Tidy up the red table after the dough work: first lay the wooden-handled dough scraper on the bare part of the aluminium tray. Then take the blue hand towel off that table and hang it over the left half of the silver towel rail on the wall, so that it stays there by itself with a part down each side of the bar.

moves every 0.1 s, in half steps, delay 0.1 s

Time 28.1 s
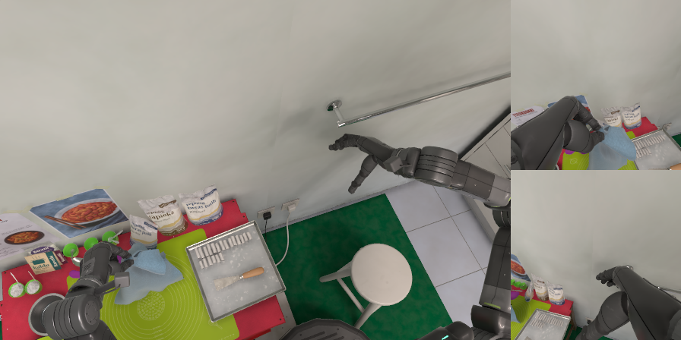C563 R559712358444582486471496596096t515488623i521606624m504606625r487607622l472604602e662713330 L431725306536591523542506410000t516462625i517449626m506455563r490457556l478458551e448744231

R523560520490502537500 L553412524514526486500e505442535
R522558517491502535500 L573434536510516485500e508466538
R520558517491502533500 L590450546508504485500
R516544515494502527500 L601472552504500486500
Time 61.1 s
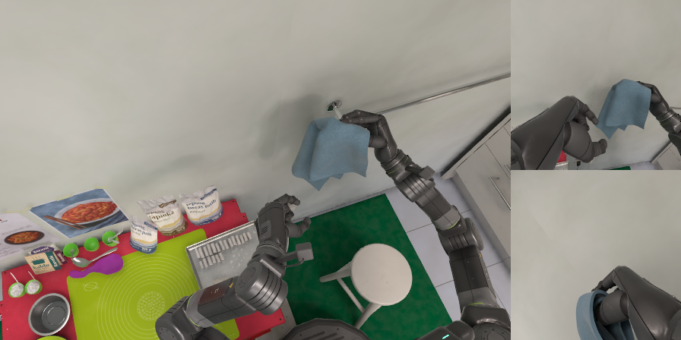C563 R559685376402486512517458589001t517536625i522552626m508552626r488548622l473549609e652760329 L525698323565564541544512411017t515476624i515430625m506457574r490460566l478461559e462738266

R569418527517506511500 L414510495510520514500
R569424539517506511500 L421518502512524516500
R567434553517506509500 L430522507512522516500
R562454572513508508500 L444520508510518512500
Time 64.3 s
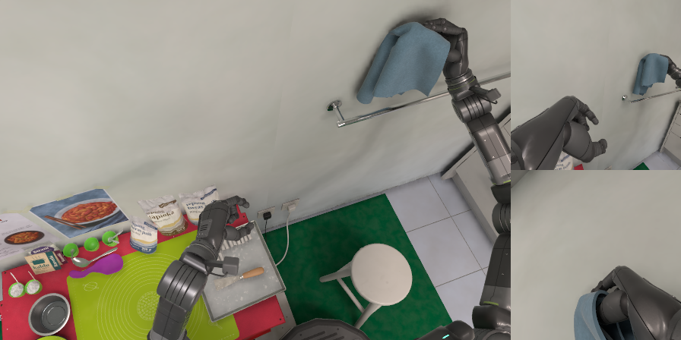C563 R602664423407472525536445575001t518536625i522553626m508552626r488548622l473549609e667723329 L500703324564569534520528406017t515476624i515430625m506457574r490460566l478461559e456748254

hold
hold
hold
hold
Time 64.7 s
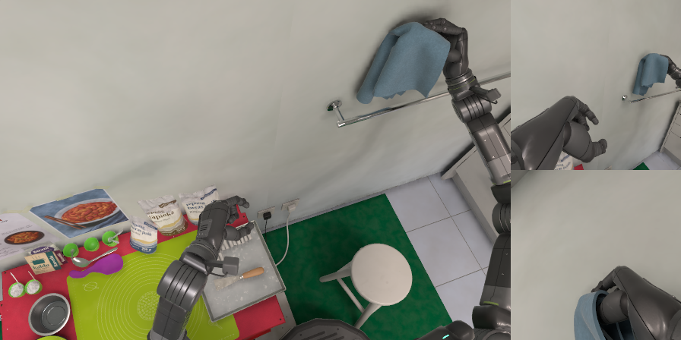C563 R602664423407472525536445575001t518536625i522553626m508552626r488548622l473549609e667723329 L500703324564569534520528406017t515476624i515430625m506457574r490460566l478461559e456748254

hold
hold
hold
hold
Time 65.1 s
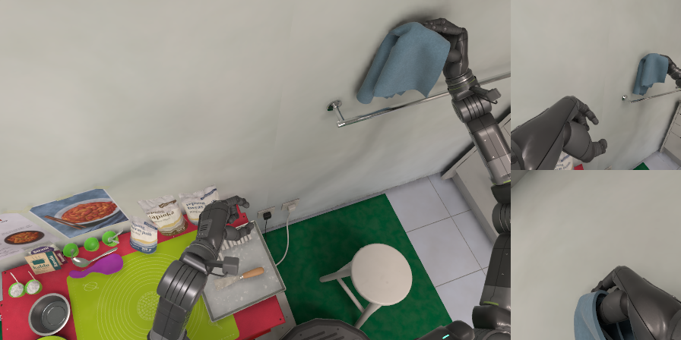C563 R602664423407472525536445575001t518536625i522553626m508552626r488548622l473549609e667723329 L500703324564569534520528406017t515476624i515430625m506457574r490460566l478461559e456748254

hold
hold
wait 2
R498520498
R498542498
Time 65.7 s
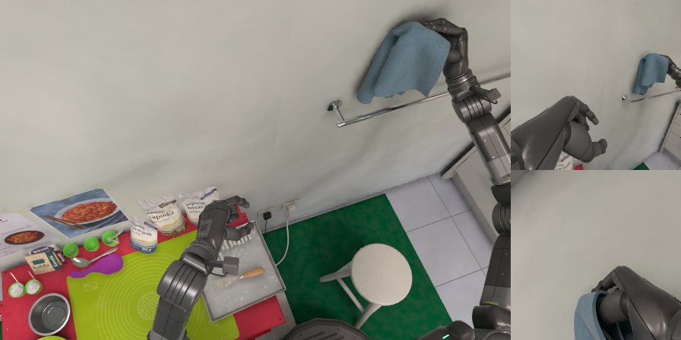C563 R602664423407472525536445575001t518536625i522553626m508552626r488548622l473549609e667723329 L500703324564569534520528406017t515476624i515430625m506457574r490460566l478461559e456748254

R500562498500502502500
R501566494500504502500
R505564481504506499500
R510552461509508497500e515582484
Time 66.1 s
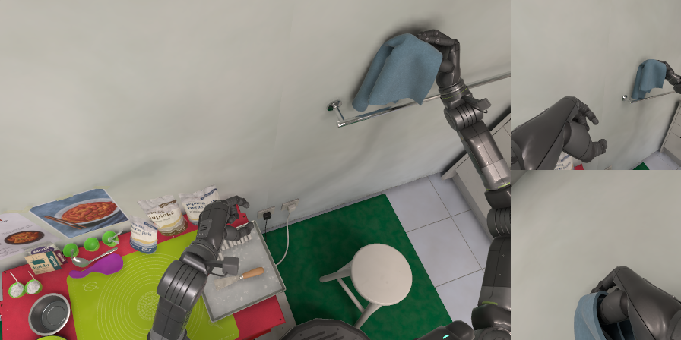C563 R601675422408472526538445575001t518536625i522553626m508552626r488548622l473549609e669733329 L500703324564569534520528406017t515476624i515430625m506457574r490460566l478461559e456748254

R516544450513510494500e516586478
R516542450515512492500e516578474
R511548465516510486500e517548478
R505556483517508482500e521520483
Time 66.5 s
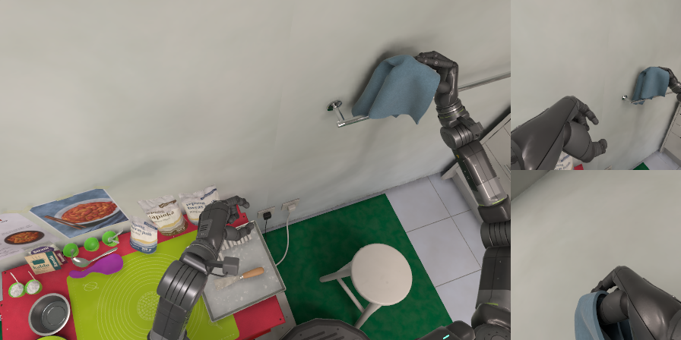C563 R604684415409474531541438567001t518536625i522553626m508552626r488548622l473549609e672750325 L500703324564569534520528406017t515476624i515430625m506457574r490460566l478461559e456748254

R501560492515506480500
R501564494515506480500
R499562492515506480500
R501562494515506480500
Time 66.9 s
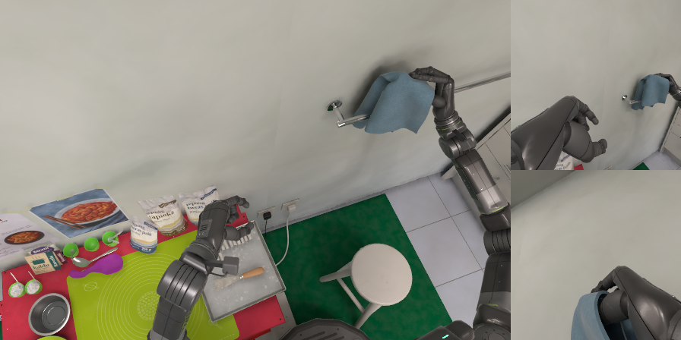C563 R605696413407482533535427558001t518536625i522553626m508552626r488548622l473549609e676753321 L500703324564569534520528406017t515476624i515430625m506457574r490460566l478461559e456748254

R499550494514504476500
R499540494511500471500
R501528494509498469500e529444494
R503526496507498467500e527438496
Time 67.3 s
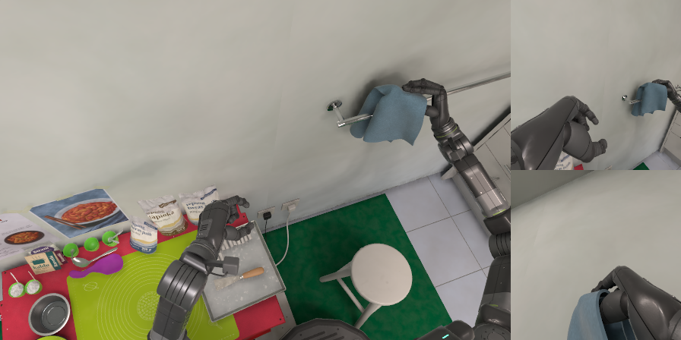C563 R605707412406495535523416550001t519536625i522553626m508552626r488548622l473549609e680752319 L500703324564569534520528406017t515476624i515430625m506457574r490460566l478461559e456748254

R503526496509498465500e523440493
R501528496507498465500e517446497
R501526494507498465500e512448498
R501524494507498465500e511448496
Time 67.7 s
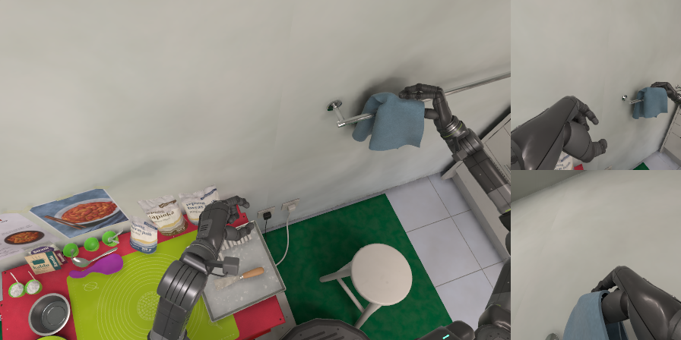C563 R605714411407517534500410544001t519536625i522552626m508552626r488548622l473549609e685738318 L500703324564569534520528406017t515476624i515430625m506457574r490460566l478461559e456748254

R499524494507498465500e507450497
R499526494508498463500e505452497
R499526496510498463500e500454500
R499526496509498465500e498456500
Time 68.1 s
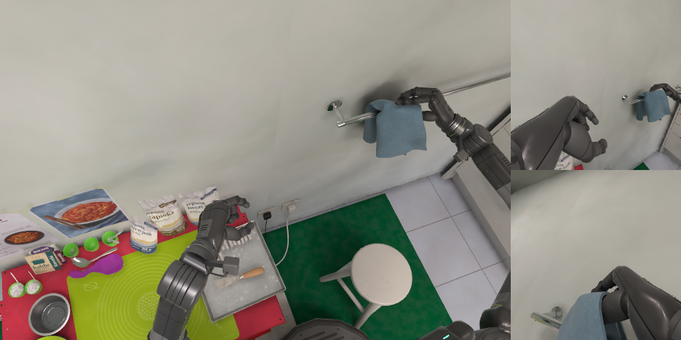C563 R605719411413535534479411540001t519536625i522552626m508551626r488548622l473549609e686731318 L500703324564569534520528406017t515476624i515430625m506457574r490460566l478461559e456748254

R497524495507498467500e496456499
R499520494507498471500e496454497
R499518494506498477500e496462497
R501512496502498484500e493476503
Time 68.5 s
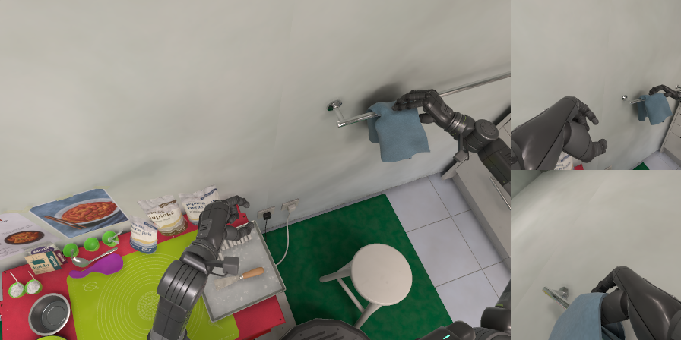C563 R605725410423553536457416534001t519536625i522552626m508551626r488548622l473549609e686721317 L500703324564569534520528406017t515476624i515430625m506457574r490460566l478461559e456748254

R498506498e496488501
R498500498501500496500
hold
hold
